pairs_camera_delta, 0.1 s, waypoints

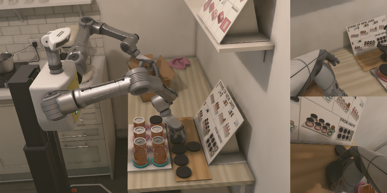R 176 231 1728, 5 86 50, 70 32 -64, 66, tips 12 10 134, 26 92 135, 7 92 135, -11 44 63. L 20 -128 1953, 9 98 18, -99 11 -8, 94, tips 10 4 134, 26 -106 136, 7 -106 135, -11 -43 71. Base. Camera 1101, -5 -86 -50

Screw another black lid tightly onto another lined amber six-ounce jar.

R: position x=-17 y=-58 z=-26 grip=-15 thumb thumb_x=+3 thumb_y=+39 thumb_z=-8 index index_x=-2 index_y=-21 index_z=-2 middle middle_x=+0 middle_y=-21 middle_z=-4 ring ring_x=+0 ring_y=+1 ring_z=-2 | L: position x=+0 y=+0 z=+0 rotation rx=-0.7 ry=-0.1 rz=+0.0 grip=+1 thumb thumb_x=+0 thumb_y=+0 thumb_z=+0 middle middle_x=+0 middle_y=+0 middle_z=+0 ring ring_x=+0 ring_y=+0 ring_z=+0 | base forward=+0 left=+0 turn_left=+0.0
